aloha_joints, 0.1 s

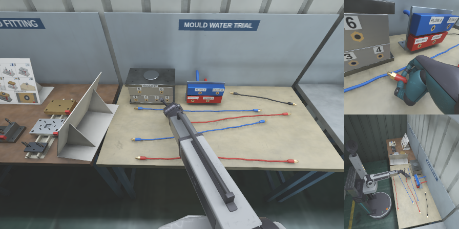R joints -18 76 133 -28 -43 92, 759 194 19, 30 40 -87, 67 -73 -11, 0, tips 18 34 105, 19 59 103, 7 32 69, -8 29 64, -17 31 56. Torso joints 695. Base. Camera 33 174 822, 66 1 -75, 2 -100 0
[-0.319, 1.328, 0.133, -0.485, -0.745, 1.611, 0.00, 0.018, 0.034, 0.105, 0.019, 0.059, 0.103, 0.007, 0.032, 0.069, -0.008, 0.029, 0.064, -0.017, 0.031, 0.056, 0.695, 0.000, 0.000, 0.000]

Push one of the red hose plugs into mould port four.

[-0.349, 1.332, 0.140, -0.565, -0.829, 1.784, 0.00, 0.022, 0.060, 0.086, 0.024, 0.038, 0.086, 0.007, 0.032, 0.069, -0.008, 0.028, 0.063, -0.017, 0.031, 0.056, 0.695, 0.000, 0.000, 0.000]
